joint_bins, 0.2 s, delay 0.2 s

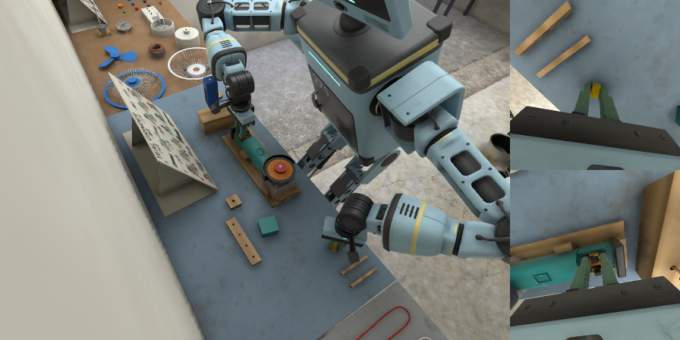R joints 112 33 -102 124 81 -80 84, 369 -106 77, 0 0 -100, 15 -99 0, 20. L joints 83 92 -93 141 -118 69 -73, 256 373 16, 0 0 -100, 80 -61 0, 18. Torso joints 428. Base. Camera 633 588 861, -25 -54 -81, -92 39 3

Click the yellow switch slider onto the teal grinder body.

129 128 129 128 129 127 128 47 129 128 129 128 130 129 127 20 128 128 128 128
